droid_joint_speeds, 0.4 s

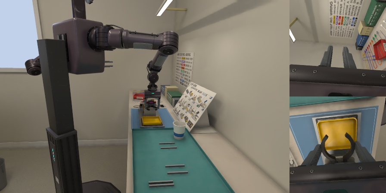R joints 87 53 -116 107 -64 -10 96, 410 -243 989, 0 0 -100, -73 69 0, 79. L joints -50 34 28 141 -11 3 133, 446 263 1258, 94 -35 1, 1 0 -100, 24. Torso joints 918. Base. Camera -413 -919 1349, 72 65 -26, 67 -74 2

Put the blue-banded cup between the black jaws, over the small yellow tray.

[0.00, 0.01, 0.00, 0.02, 0.01, -0.03, 0.01, 0.18, 0.00, 0.00, 0.00, 0.00, 0.00, 0.00, 0.00, 0.78, 0.000, 0.000, 0.000, 0.000]
